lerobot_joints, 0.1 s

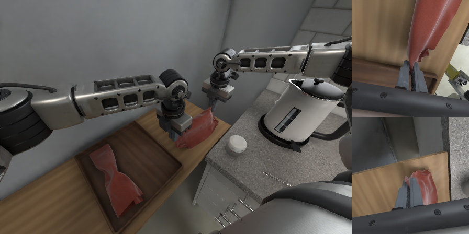R joints 99 61 -111 95 -87 76 -81, 458 -341 64, 1 0 -100, -92 -39 -1, 3. L joints 86 -9 -94 77 -94 86 19, 379 -128 63, 0 0 -100, -92 -39 0, 6. Torso joints 477. Base. Head -22 45. Camera 116 -31 442, 66 -27 -71, -38 -93 0
{"right_j1.pos": 99.1, "right_j2.pos": 61.2, "right_j3.pos": -111.2, "right_j4.pos": 94.5, "right_j5.pos": -86.5, "right_j6.pos": 76.1, "right_j7.pos": -80.8, "right_grip.pos": 3, "left_j1.pos": 85.5, "left_j2.pos": -8.9, "left_j3.pos": -94.4, "left_j4.pos": 77.2, "left_j5.pos": -93.6, "left_j6.pos": 85.6, "left_j7.pos": 19.4, "left_grip.pos": 6, "t1.pos": 476.7, "forward.pos": 0.0, "left.pos": 0.0, "turn_left.pos": 0.0, "pan.pos": -22.0, "tilt.pos": 45.0}

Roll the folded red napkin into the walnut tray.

{"right_j1.pos": 100.8, "right_j2.pos": 61.8, "right_j3.pos": -110.3, "right_j4.pos": 96.0, "right_j5.pos": -85.9, "right_j6.pos": 78.4, "right_j7.pos": -78.0, "right_grip.pos": 0, "left_j1.pos": 87.2, "left_j2.pos": -7.9, "left_j3.pos": -93.1, "left_j4.pos": 77.8, "left_j5.pos": -92.3, "left_j6.pos": 86.9, "left_j7.pos": 16.9, "left_grip.pos": 5, "t1.pos": 476.7, "forward.pos": 0.1, "left.pos": 0.0, "turn_left.pos": 0.0, "pan.pos": -22.0, "tilt.pos": 45.0}
